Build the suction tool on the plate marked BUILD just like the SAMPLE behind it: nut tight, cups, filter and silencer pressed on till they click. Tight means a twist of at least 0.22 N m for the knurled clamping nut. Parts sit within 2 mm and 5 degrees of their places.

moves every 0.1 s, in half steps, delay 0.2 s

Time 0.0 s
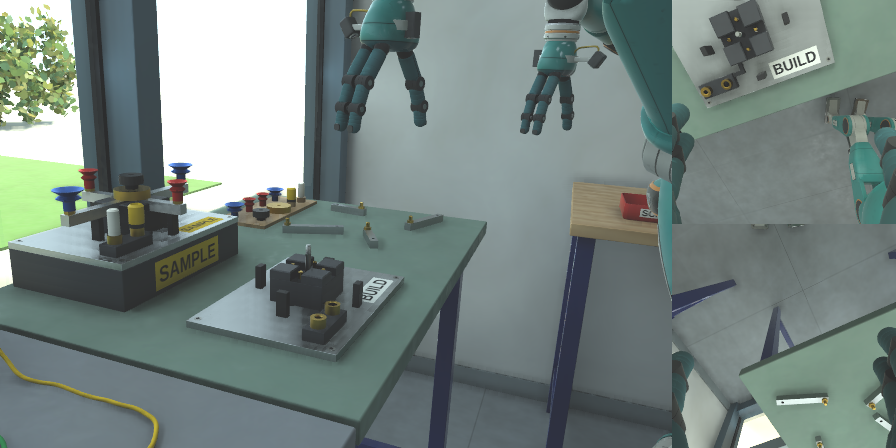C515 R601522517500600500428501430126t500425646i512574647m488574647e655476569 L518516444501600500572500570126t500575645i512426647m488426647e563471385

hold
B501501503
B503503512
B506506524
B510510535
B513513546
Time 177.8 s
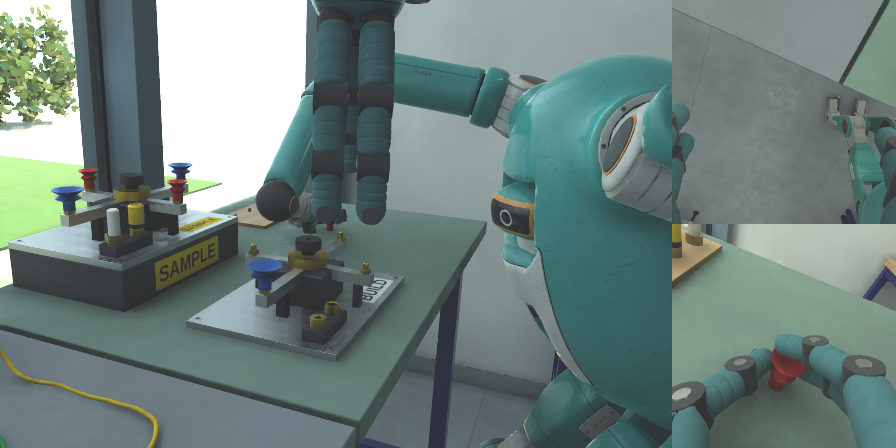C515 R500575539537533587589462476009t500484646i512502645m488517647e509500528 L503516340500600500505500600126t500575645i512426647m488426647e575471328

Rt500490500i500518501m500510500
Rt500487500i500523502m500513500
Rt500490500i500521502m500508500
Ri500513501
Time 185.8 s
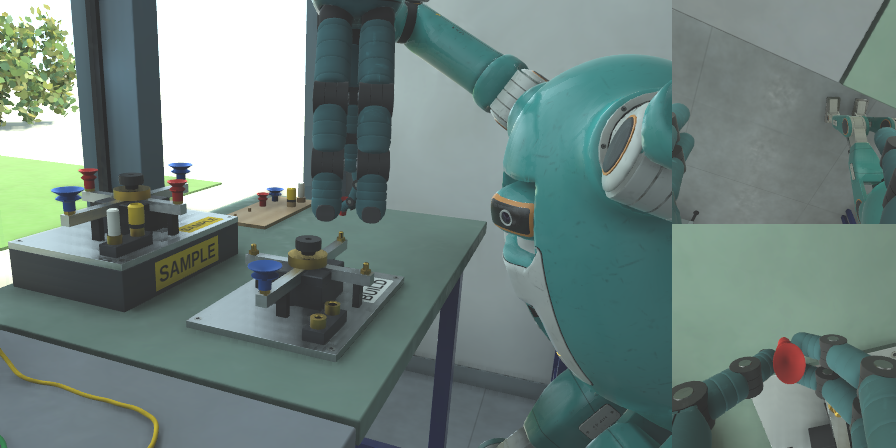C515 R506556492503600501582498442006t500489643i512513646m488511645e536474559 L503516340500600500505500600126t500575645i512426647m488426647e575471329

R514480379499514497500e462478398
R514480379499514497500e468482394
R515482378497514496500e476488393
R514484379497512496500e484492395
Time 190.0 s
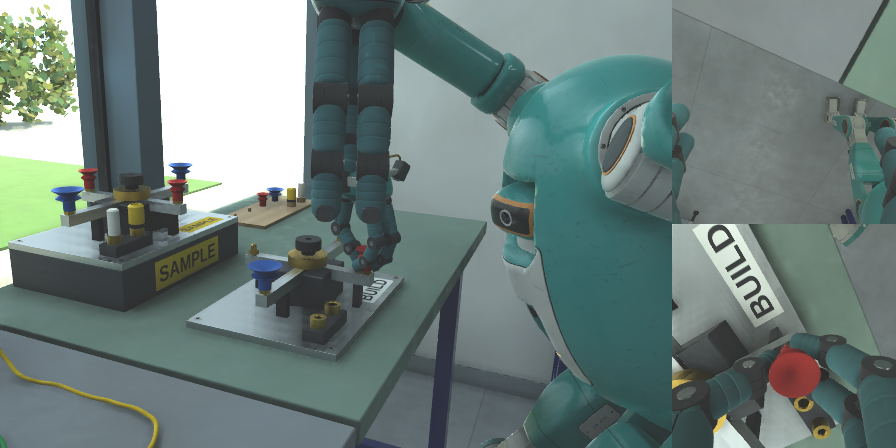C515 R512564435506600501566497425000t500492641i512512645m488501642e517474502 L503516340500600500505500600126t500575645i512426647m488426647e575471329

R504484497
R504476497
R504470497
R504474497
Rt500520489i500478490m500490495
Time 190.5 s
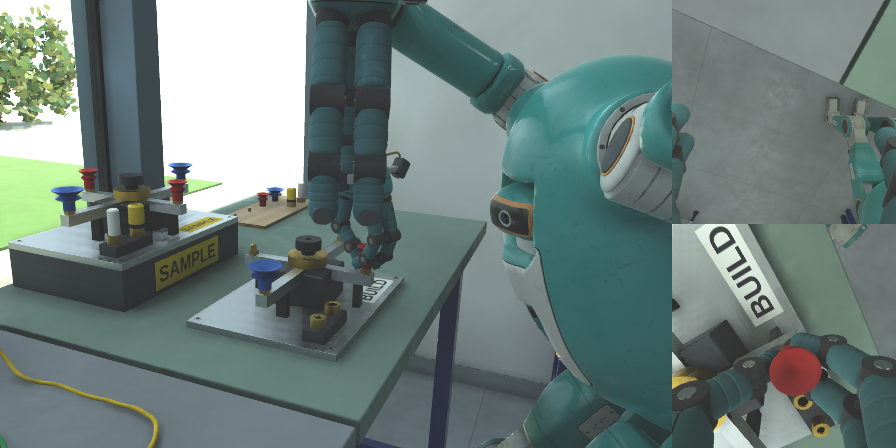C515 R512561435506600501566497425000t500493641i512513645m488501642e517473503 L503516340501600500505500600126t500575645i512426647m488426647e575471329

Rt500514493i500482492m500495498
Rt500513493m500496498
R500498500t500513493i500482492
R500490500t500515493i500481492m500495498
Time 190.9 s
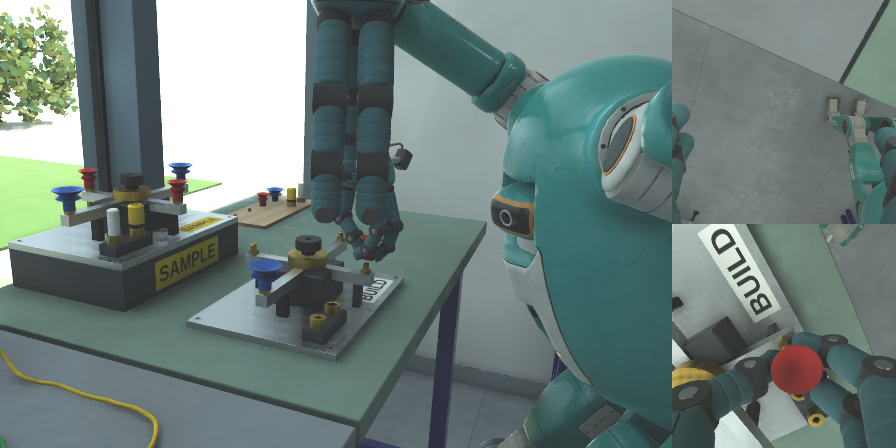C515 R512560435505600501566497425000t500493642i512514646m488500642e518472503 L503516340500600500505500600126t500575645i512426647m488426647e575471328

R500482500e507488504
R500478500e507488504
R500480500t500515492i500479491m500494497e507488504
R500488500
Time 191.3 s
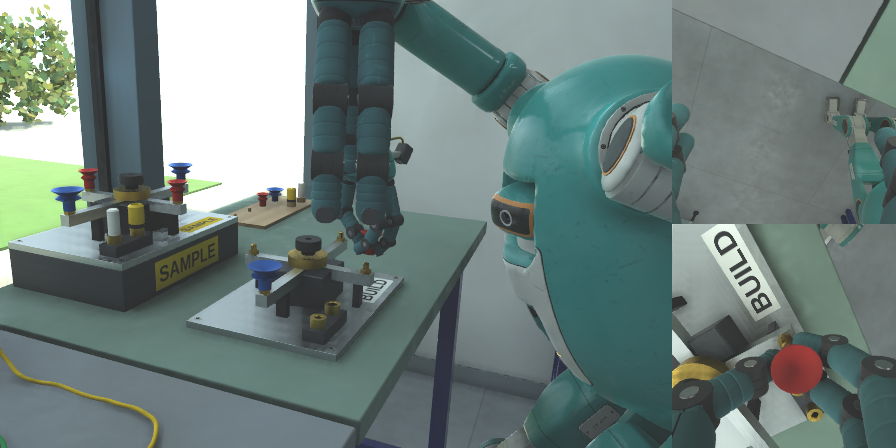C515 R512557435505600500566497425000t500493642i512514646m488501642e519471504 L503516340500600500505500600126t500575645i512426647m488426647e575471329

hold
hold
R497506501504500496500
R495512502512500490500
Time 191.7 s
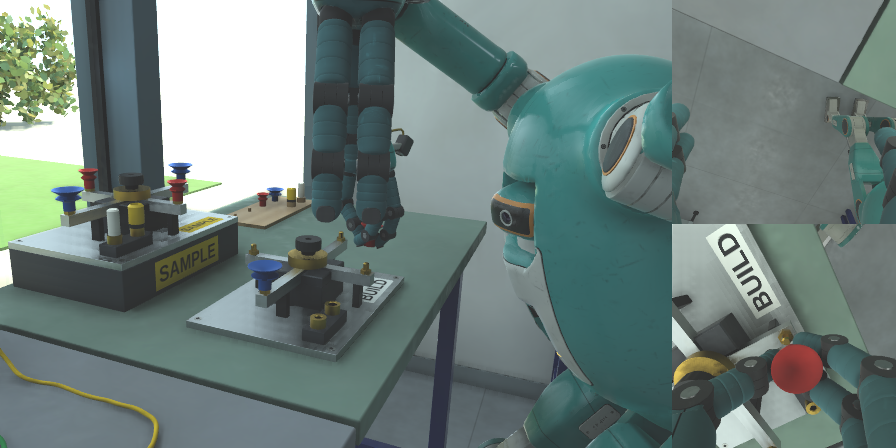C515 R512555435505600500566497425000t500493642i512514646m488501642e520469504 L503516340500600500505500600126t500575645i512426647m488426647e575471329

R493518501514500489500
R496522500513500491500
R497520501507500495500
R499516502504500497500
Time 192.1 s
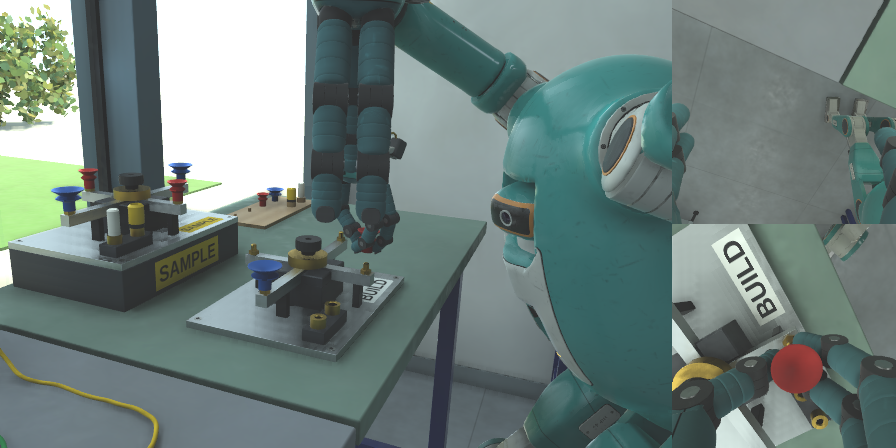C515 R512557435511599507566498425000t500493642i512514646m488501642e518473500 L503516340500600500505500600126t500575645i512426647m488426647e575471329

R499508502
hold
hold
hold
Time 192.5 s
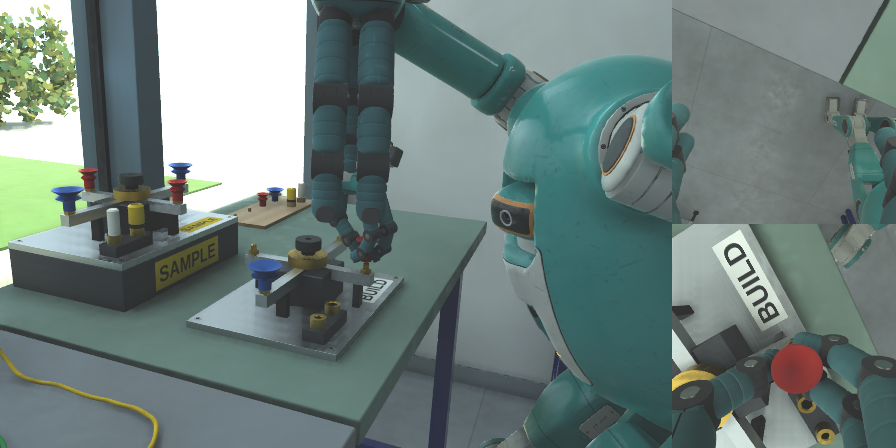C515 R511560435513598511566499425000t500493642i512515646m488501642e517475498 L503516340500600500505500600126t500575645i512426647m488426647e575471329

R500504500
R500508500
R500508500
R500508500
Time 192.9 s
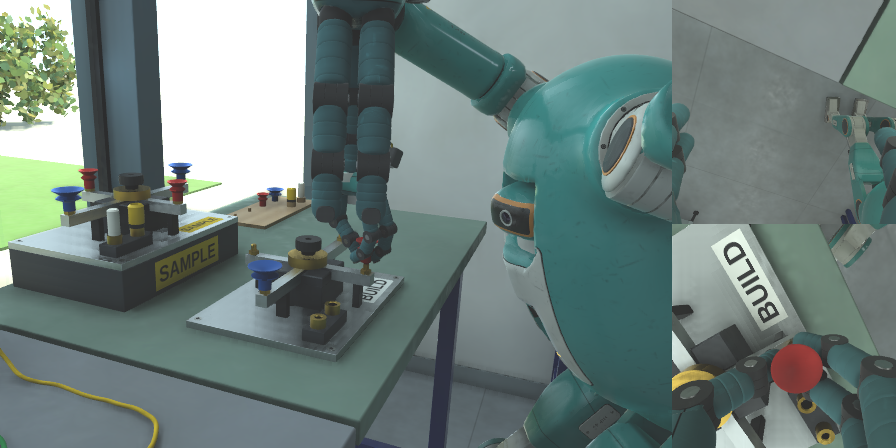C515 R511561435513599511566499425000t500493642i512515646m488500642e517476498 L503516340500600500505500600126t500575645i512426647m488426647e575471329

R500508500t500517490i500477489m500493497
R500500500t500521488i500476489m500489494
Rt500522486i500474488m500488493
hold
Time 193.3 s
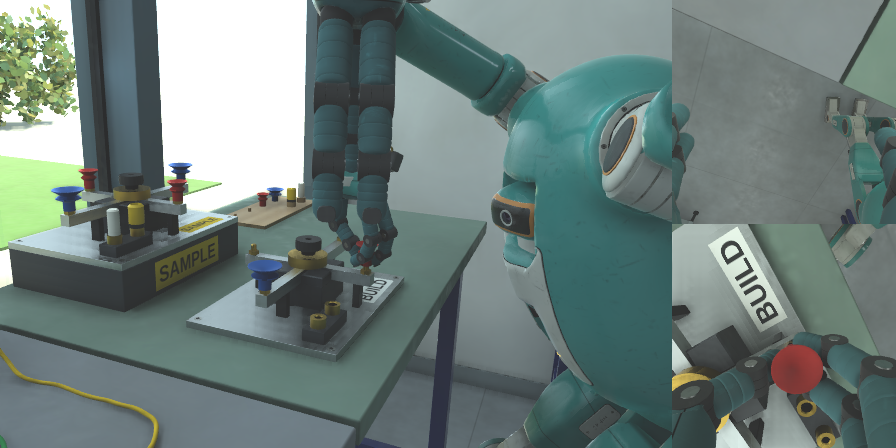C515 R512562435513599511566499425000t500494642i512514646m488500642e516476498 L503516340500600500505500600126t500575645i512426647m488426647e575471329

Rt500521487i500474488m500490495
Ri500473487m500493497
hold
Rt500521487i500472486m500493497
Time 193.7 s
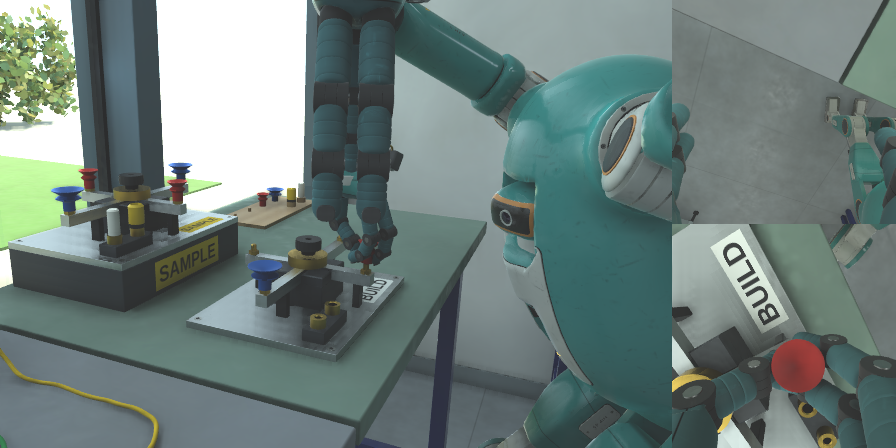C515 R512562436513598511566500425000t500496641i512514647m488496639e516476498 L503516340500600500505500600126t500575645i512426647m488426647e575471329

R499498497
R499494497
R497494496503500499500
R498496499511500496500t500519489i500474487m500496499
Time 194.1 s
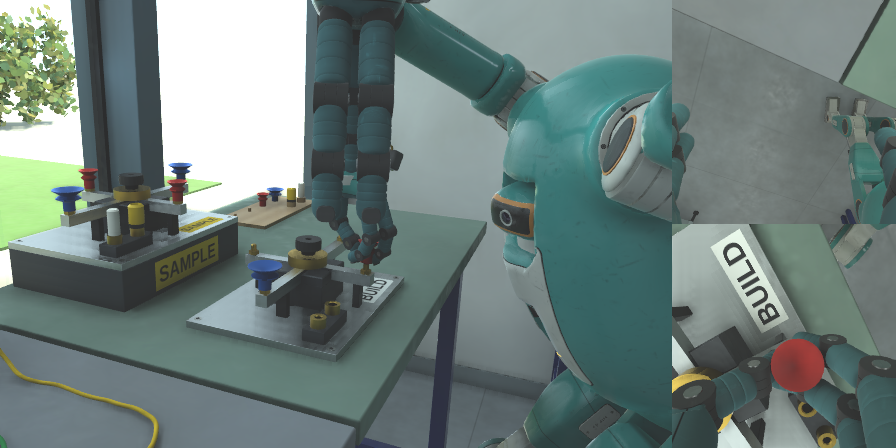C515 R511561436513598511566500425000t500496641i512514647m488496640e516476498 L503516340500600500505500600126t500575645i512426647m488426647e575471329

R498498499514500494500t500514493i500478490m500500501
R498500499516500495500
R498500499516500495500i500477489
R498500499514500494500t500515492i500476489
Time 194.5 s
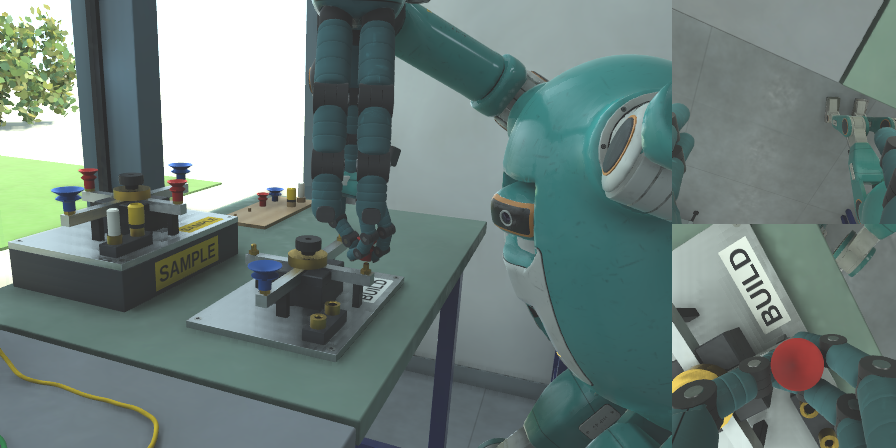C515 R511560435516597518566503425000t500495642i512514647m488496640e517477494 L503516340500600500505500600126t500575645i512426647m488426647e575471329

R498500499514500494500
R498500499516500495500
R500500500511500496500
R500500500505500498500i500475488
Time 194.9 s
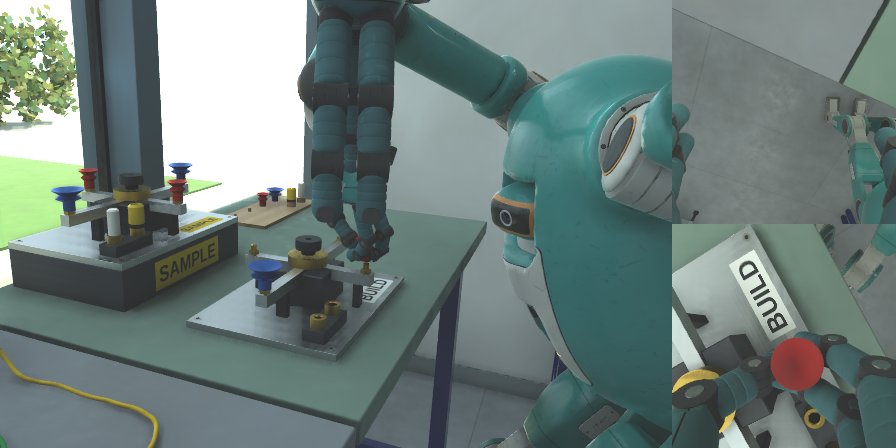C515 R511560435520593529566509426000t500496642i512514647m488496641e517480488 L503516340500600500505500600126t500575645i512426647m488426647e575471329

hold
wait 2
R502502501m500500501
hold
R502502501
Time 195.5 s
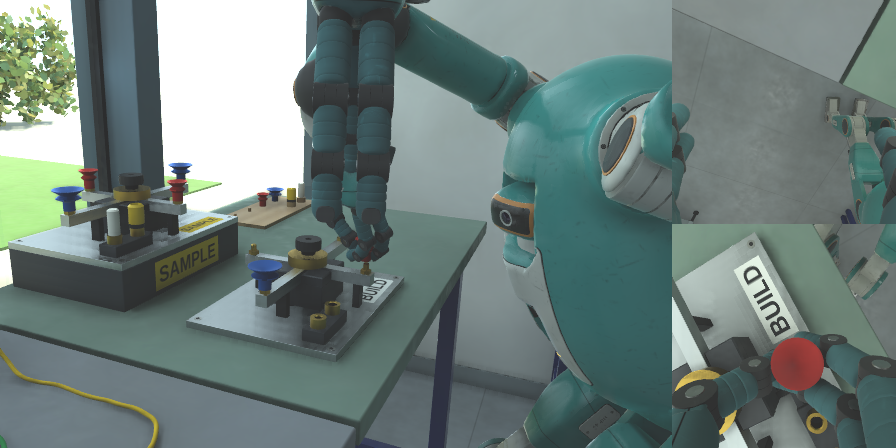C515 R511560436521592533566511426000t500496642i512514647m488496641e517482485 L503516340500600500505500600126t500575645i512426647m488426647e575471329

Rt500516491
R500502500
Ri500474488
R500502500
R500502500
R500504500
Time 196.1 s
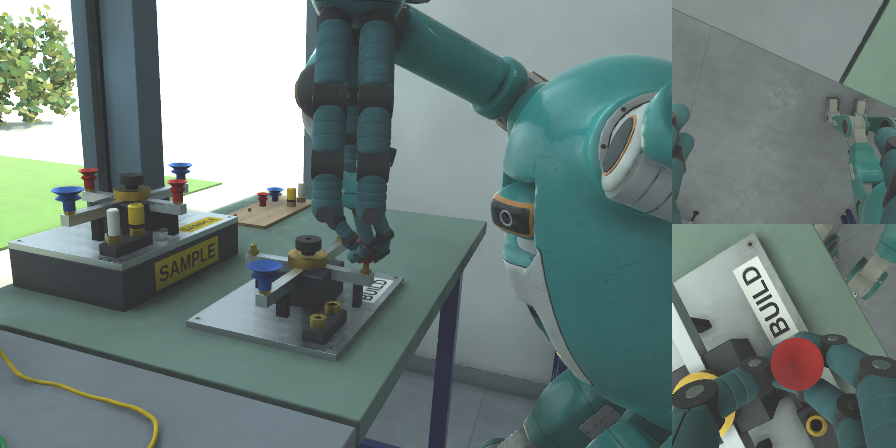C515 R511561436521592533566511426000t500496642i512514647m488496641e517482485 L503516340500600500505500600126t500575645i512426647m488426647e575471329

hold
R500502500i500474487
R500502500
Re503496499
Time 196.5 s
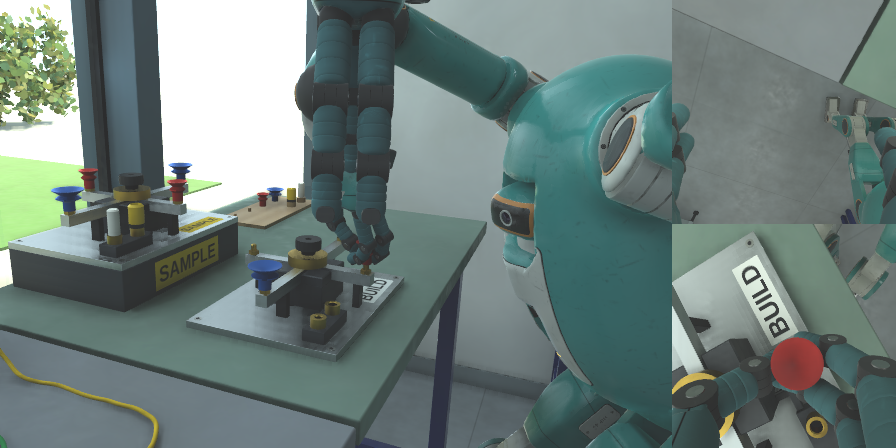C515 R511561436521592533566511426000t500496642i512514647m488496641e517482485 L503516340500600500505500600126t500575645i512426647m488426647e575471329

R500502500
R500500500m500501501
hold
Rm500501502
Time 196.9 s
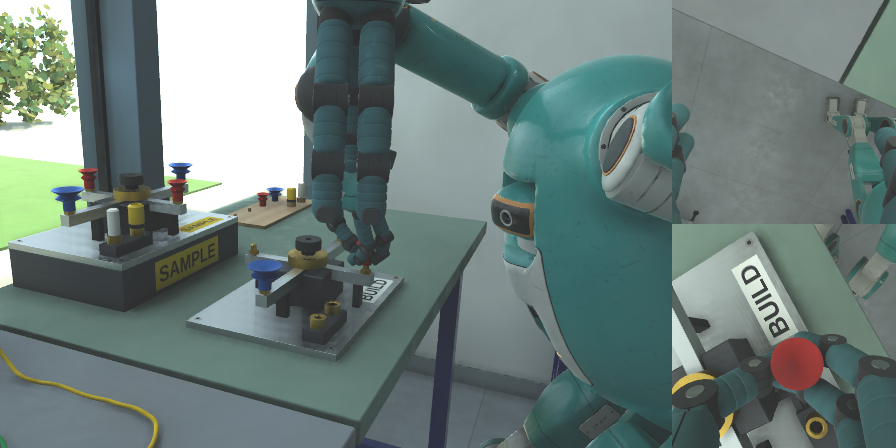C515 R511562436521592533566511426000t500496642i512514647m488496641e517482485 L503516340500600500505500600126t500575645i512426647m488426647e575471329

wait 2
Ri500473487
hold
R500502500
Ri500473486
R500504500
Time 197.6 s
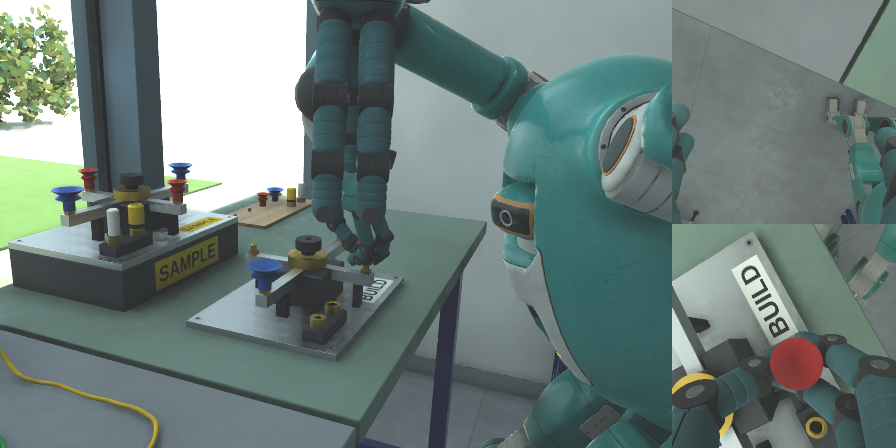C515 R511562436521592533566511426000t500495643i512514647m488496642e517482485 L503516340500600500505500600126t500575645i512426647m488426647e575471329

Rt500518490i500472486m500500501
R500500500t500519489i500471485
Rt500516490i500473486m500502501
hold
hold
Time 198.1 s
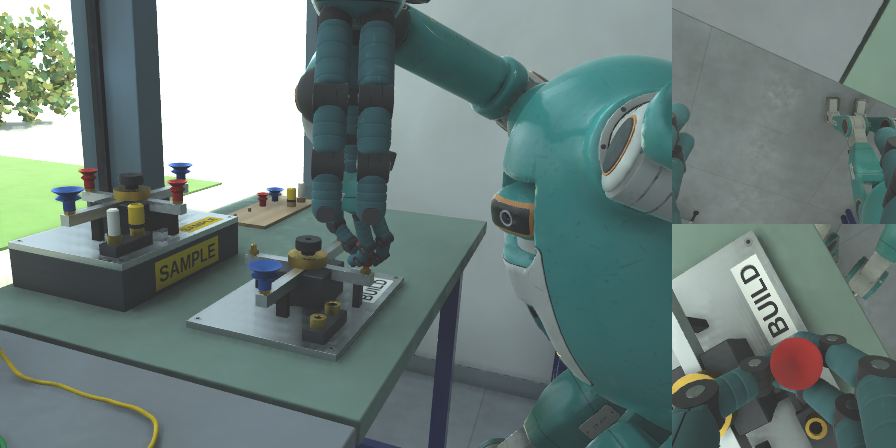C515 R511562436521592533566511426000t500496643i512514647m488496642e517482485 L503516340500600500505500600126t500575645i512426647m488426647e575471329

Rt500516491m500501502
hold
hold
hold
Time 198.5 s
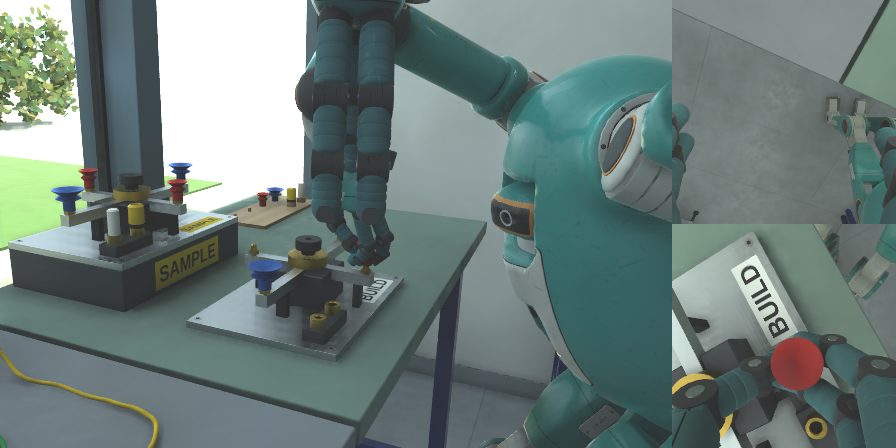C515 R511562436521592533566511426000t500496642i512514647m488496641e517482485 L503516340500600500505500600126t500575645i512426647m488426647e575471329

R499502502i500472486m500502502
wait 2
Rt500518489i500471485m500501501
Rt500517491i500472486m500502502
Rt500520488i500470484m500500501
Rt500522486i500468482m500497499
Rt500525483i500465480m500495498
hold
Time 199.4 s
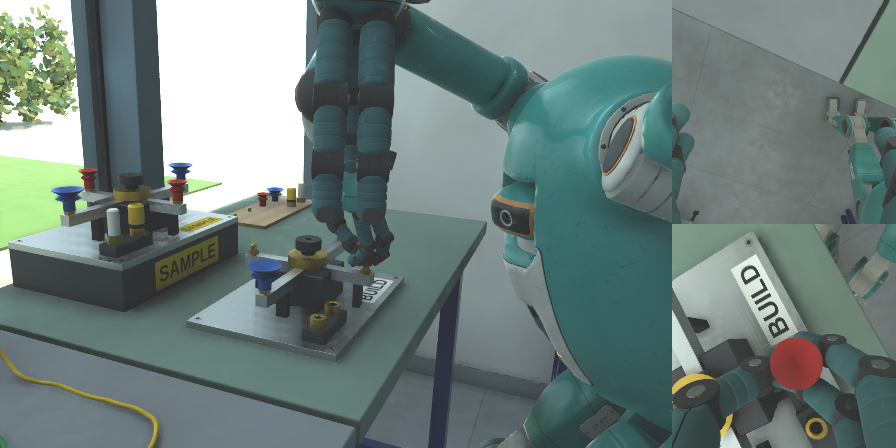C515 R511562436521592533566511426000t500496643i512514647m488496642e517482485 L503516340500600500505500600126t500575645i512426647m488426647e575471329

Rt500522485i500467481m500497499
R500502500t500517490i500471485m500502502
Rt500516491i500472485
R501502498
R501502498
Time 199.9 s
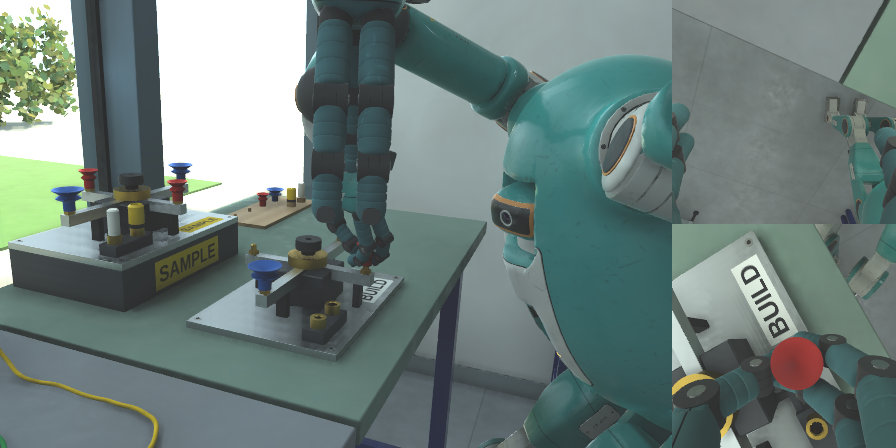C515 R511562436521592533566511426000t500496643i512514647m488496642e517482485 L503516340500600500505500600126t500575645i512426647m488426647e575471329

Rt500517490
R500502500i500471485
R500504500
hold
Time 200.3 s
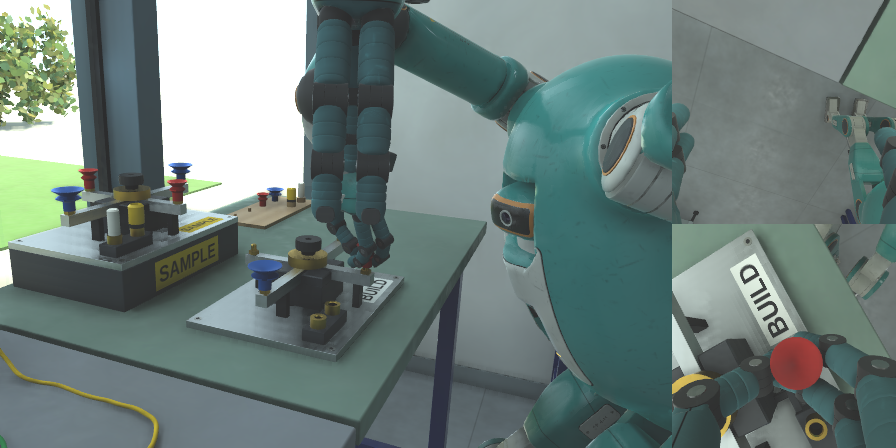C515 R511562436521592533566511426000t500496643i512514647m488496642e517482485 L503516340500600500505500600126t500575645i512426647m488426647e575471329

R500502500
R500502500
hold
R500502500
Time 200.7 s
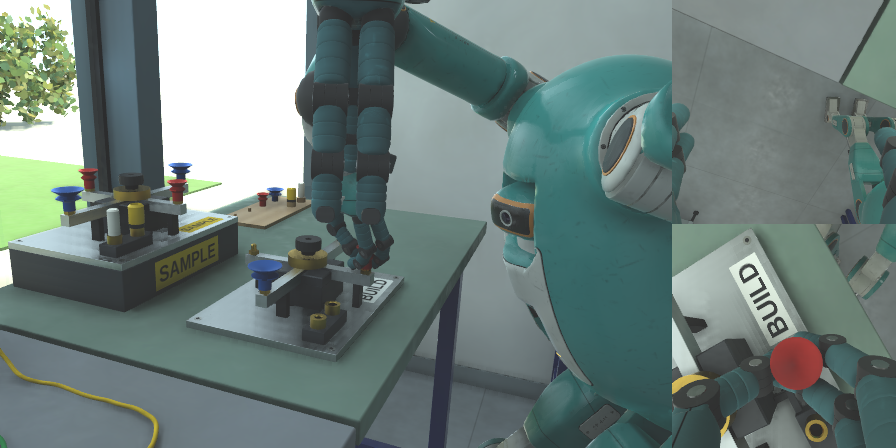C515 R511563436521592533566511426000t500496643i512514647m488496642e517483485 L503516340500600500505500600126t500575645i512426647m488426647e575471329

R500502500m500503502
R500504500
hold
R500500500t500518489i500470484m500501502
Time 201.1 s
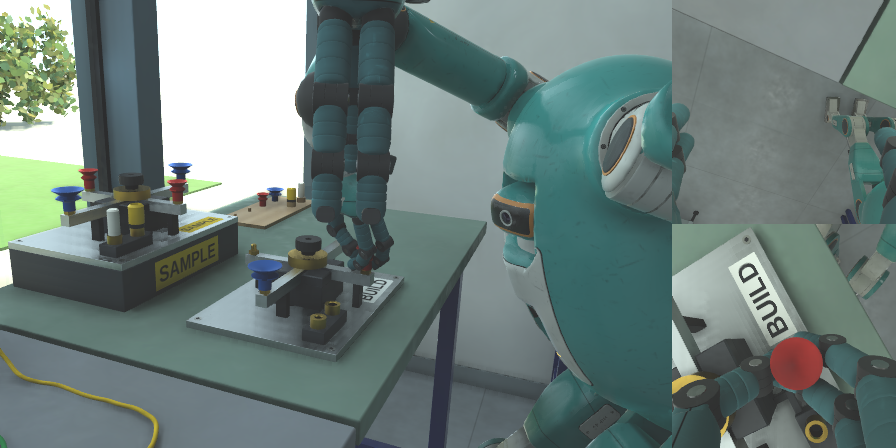C515 R511563436521592533566511426000t500496643i512514647m488496642e517483484 L503516340500600500505500600126t500575645i512426647m488426647e575471329

Rt500521487i500468482m500499501
hold
Rm500499500
hold
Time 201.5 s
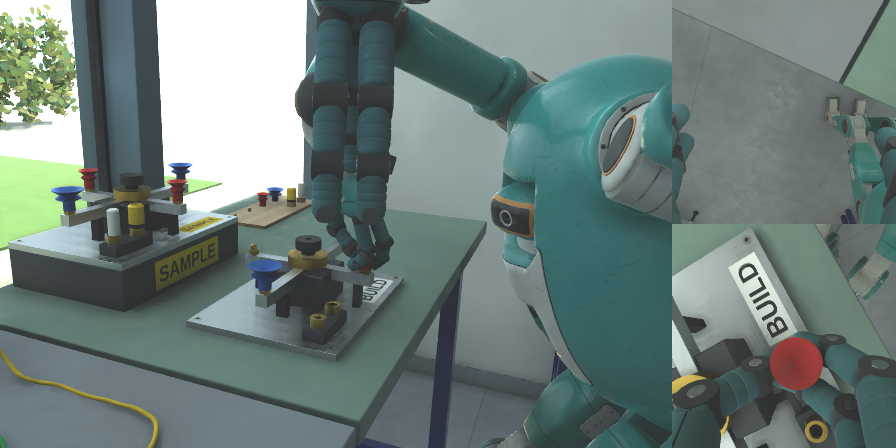C515 R511563436521592533566511426000t500496643i512514647m488496642e517483484 L503516340500600500505500600126t500575645i512426647m488426647e575471329

hold
Rt500520487i500470484
Rt500510494i500484493
Rt500499500i500500501m500501500
Rt500498500i500501500m500502500
Rt500498500i500502500m500504501
Rt500497500i500503499m500505501
